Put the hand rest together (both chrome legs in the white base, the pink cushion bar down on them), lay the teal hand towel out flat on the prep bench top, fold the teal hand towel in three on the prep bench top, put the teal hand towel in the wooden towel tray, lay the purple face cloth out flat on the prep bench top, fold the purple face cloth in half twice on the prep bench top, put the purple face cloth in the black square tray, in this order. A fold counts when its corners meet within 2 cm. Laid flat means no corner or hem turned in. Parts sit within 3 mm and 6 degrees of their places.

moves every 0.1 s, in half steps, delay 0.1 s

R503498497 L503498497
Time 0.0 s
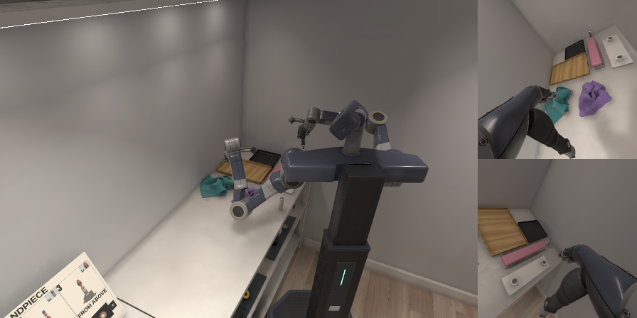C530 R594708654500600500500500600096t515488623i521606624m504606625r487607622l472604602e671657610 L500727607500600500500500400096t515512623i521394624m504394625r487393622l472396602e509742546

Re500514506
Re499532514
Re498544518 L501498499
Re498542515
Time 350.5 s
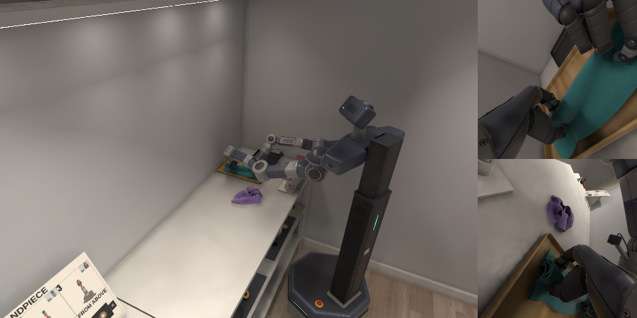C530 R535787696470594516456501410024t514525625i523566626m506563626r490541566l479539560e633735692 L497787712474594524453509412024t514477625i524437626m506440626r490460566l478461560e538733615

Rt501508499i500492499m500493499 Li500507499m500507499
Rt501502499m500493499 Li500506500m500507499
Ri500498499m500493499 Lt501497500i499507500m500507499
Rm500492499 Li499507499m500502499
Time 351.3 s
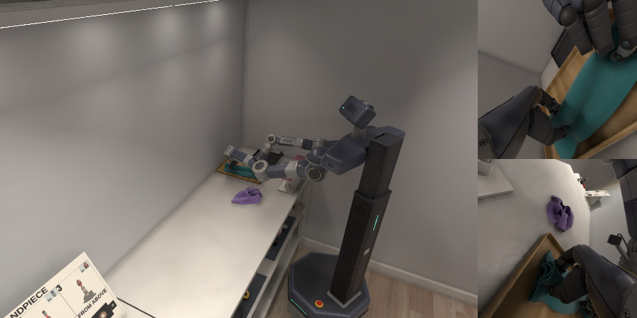C530 R535787696469594516456501410020t513523625i524561625m506556627r490541566l479539560e633735692 L497786712474593524453510412019t514480625i525447627m507445626r490460566l478461560e538733615

Rt502515497l501500497 Lt502483497i497507497m499509497r500500497
Rm500493496r500500497 Ll501499497
Rr500500497l501501498 Lr500500497
Ri499494499l500500498 Lt502484497i498508498m499508497r500500497l500500498
Rr500500497l500500498 Ll500500498
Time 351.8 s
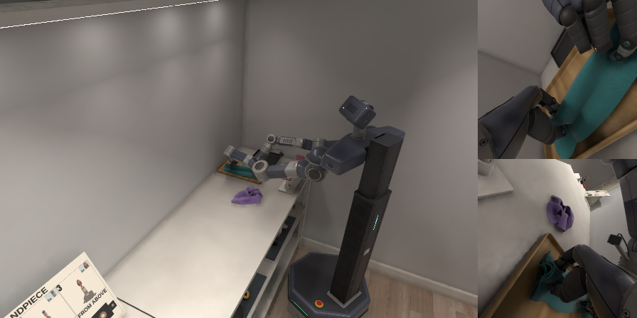C530 R535787696469594516456501410015t513527624i523559625m507556626r491540562l479540556e633735692 L497786712474594524453509412015t514477625i524447626m506448626r490460563l479460557e538733615

Rm499492497l500500498 Li498508497r500500497l500500498
Rt503513497r499500497l500501498 Lt502483496i498509497m500509496l500499498
Rl500501498 Lr500499497l500499498
Ri500494498r500501498l500501498 Ll500499498
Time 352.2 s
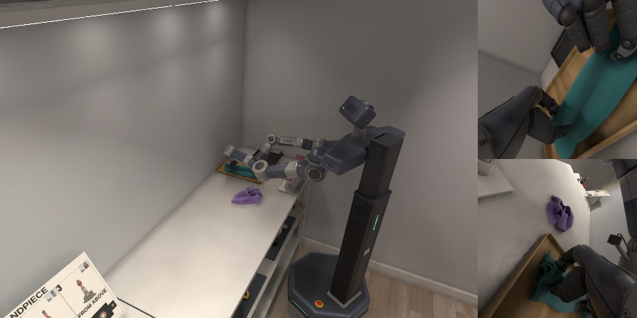C530 R535787696469594516456501410015t513527624i523558626m506556626r490540559l479540554e633735692 L497786712474594524453509412013t514477625i524448626m506449626r490460559l479460554e538733615

Lr500499498l500499498
Rl500501499 Lt502482496l500499498
Rm499492496r499501499l500501499 Lr500499499
hold
R506498500r499501499 L503502497r499499499
R506494500r500501499e503492506 L503498497r499499499
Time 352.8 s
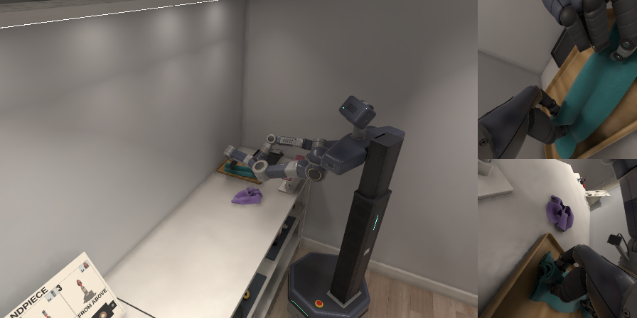C530 R535787696469594516456501410014t513527624i524558625m506556626r490542556l478542551e633735692 L497786712474593524453509412013t514477625i524449626m508449626r490458557l478458551e538733615

R504486502 L501488499
R504476502r500501500 L501476499
R504466502 L503466500
R506458500 L504460502
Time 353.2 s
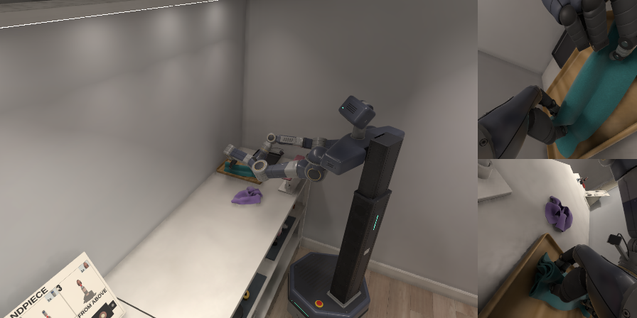C530 R535784697470594516456501410013t513528624i524557625m506556626r490543556l478542551e633733694 L497784712474594524453509412012t515477625i524450626m508450626r490457556l478458551e537732615

R507456499 L504456502e494474503
R509458498 L504456502
R510458499 L503458497
R511458498 L506460495
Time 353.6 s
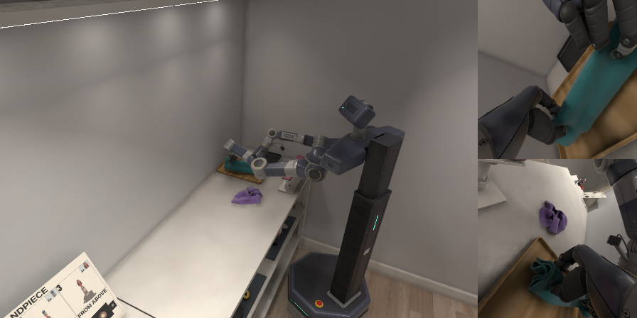C530 R536775697470594516456501410013t513528624i524557625m506556626r490543556l478542551e634731696 L497775713474594524453509412012t515477625i524450626m508450626r490457556l478458551e536727614

R513460496 L509462492
R513460496 L510462493
R513460496 L509460495
R513462496 L510458493
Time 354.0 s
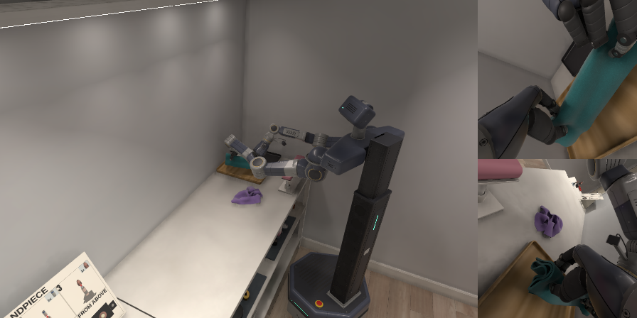C530 R538767697470594516456501410013t512528624i524557625m506556626r490543556l478542551e636729698 L498767712474594524453509412012t515477625i524450626m508450626r490457556l478458551e534725611

R511462498 L512456492
R510460496e504480510 L513458494e493478493
R512460495 L513462496
R512464495 L511464498
